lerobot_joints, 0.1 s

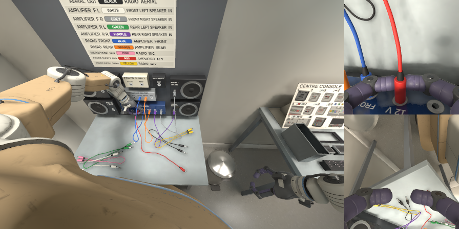R joints 73 59 -99 120 -48 -11 -22, 312 -219 172, 12 42 -90, -96 27 0, 20, tips 0 -19 130, 0 18 131. L joints 70 48 -106 47 -46 23 31, 443 469 89, 17 -24 -96, -38 88 -28, 5, tips 0 10 128, 0 -12 128. Torso joints 589. Base. Head 26 50. Camera 78 32 714, 58 28 -77, 43 -90 0
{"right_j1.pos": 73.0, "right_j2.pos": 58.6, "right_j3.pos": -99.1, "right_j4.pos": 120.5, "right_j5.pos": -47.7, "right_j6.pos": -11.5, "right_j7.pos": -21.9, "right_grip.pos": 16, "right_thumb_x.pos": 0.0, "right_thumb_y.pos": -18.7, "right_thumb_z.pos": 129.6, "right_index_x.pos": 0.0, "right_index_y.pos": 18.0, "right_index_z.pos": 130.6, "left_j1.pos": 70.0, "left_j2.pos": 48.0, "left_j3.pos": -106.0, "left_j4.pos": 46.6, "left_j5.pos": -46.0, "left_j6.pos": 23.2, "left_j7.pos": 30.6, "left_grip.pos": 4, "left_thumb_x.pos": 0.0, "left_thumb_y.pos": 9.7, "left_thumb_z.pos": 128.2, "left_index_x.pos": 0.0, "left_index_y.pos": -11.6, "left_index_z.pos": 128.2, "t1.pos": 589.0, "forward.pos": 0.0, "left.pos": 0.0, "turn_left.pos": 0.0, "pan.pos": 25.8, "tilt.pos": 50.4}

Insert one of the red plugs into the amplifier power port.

{"right_j1.pos": 72.9, "right_j2.pos": 58.6, "right_j3.pos": -99.2, "right_j4.pos": 120.4, "right_j5.pos": -47.7, "right_j6.pos": -11.5, "right_j7.pos": -21.9, "right_grip.pos": 16, "right_thumb_x.pos": 0.0, "right_thumb_y.pos": -18.9, "right_thumb_z.pos": 129.7, "right_index_x.pos": 0.0, "right_index_y.pos": 18.2, "right_index_z.pos": 130.7, "left_j1.pos": 69.8, "left_j2.pos": 48.5, "left_j3.pos": -105.6, "left_j4.pos": 47.1, "left_j5.pos": -45.4, "left_j6.pos": 22.8, "left_j7.pos": 30.6, "left_grip.pos": 0, "left_thumb_x.pos": 0.0, "left_thumb_y.pos": 6.7, "left_thumb_z.pos": 126.2, "left_index_x.pos": 0.0, "left_index_y.pos": -4.6, "left_index_z.pos": 125.2, "t1.pos": 589.0, "forward.pos": 0.3, "left.pos": 0.2, "turn_left.pos": 0.0, "pan.pos": 25.7, "tilt.pos": 50.4}
